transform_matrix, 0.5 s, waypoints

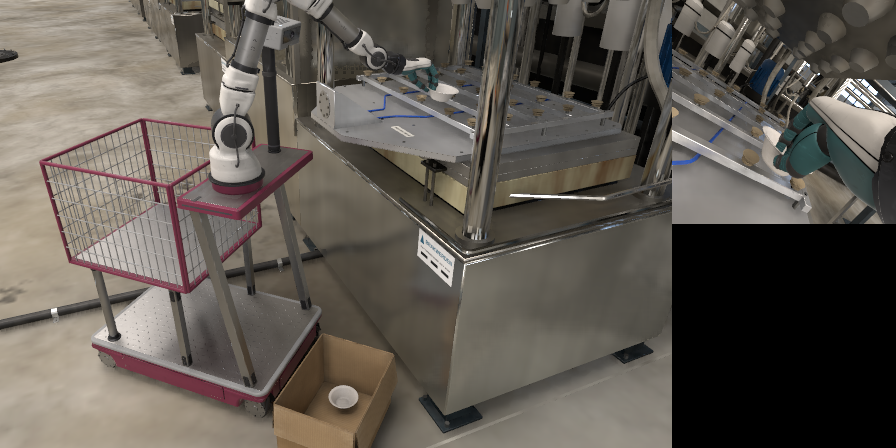R 757 336 1107, 41 35 -84, 64 55 53, 0, tips 16 38 124, 21 56 125, 5 50 125, -12 50 122. Camera 1122 -1375 1537, -33 81 -48, 93 37 0
matrix: -0.654 0.639 0.405 0.757 0.757 0.553 0.349 0.336 -0.001 0.535 -0.845 1.107; gripper: 0.000; thumb: 0.016 0.038 0.124; index: 0.021 0.056 0.125; middle: 0.005 0.050 0.125; ring: -0.012 0.050 0.122

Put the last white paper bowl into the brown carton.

matrix: -0.406 0.813 0.419 0.779 0.914 0.373 0.162 0.145 -0.025 0.448 -0.894 1.099; thumb: 0.016 0.047 0.120; index: 0.020 0.048 0.122; middle: 0.005 0.048 0.124; ring: -0.012 0.047 0.121
